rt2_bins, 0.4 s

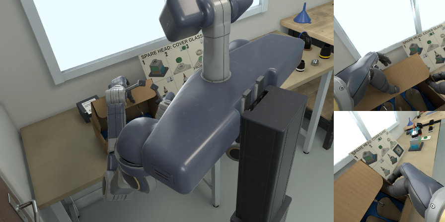R 502 -264 1015, 85 -11 -52, -13 -99 0, 0, tips 13 37 124, 19 50 123, 6 49 124, -10 43 56, -22 41 51. L 570 -161 1103, 23 -50 -83, -79 41 -46, 75, tips 15 2 124, 24 -88 125, 7 -88 125, -10 -41 66, -21 -39 59. Base. Camera -278 492 1807, 55 -56 -62, -77 -63 -11

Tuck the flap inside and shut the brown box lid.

0 128 128 128 128 128 128 255 130 100 141 127 141 134 129 139 134 128 128 128 128 128 128 125 131 126 128 128 128 141 129 116 127 127 138 127 128 138 126 128 128 126 128 128 126 128 128 128
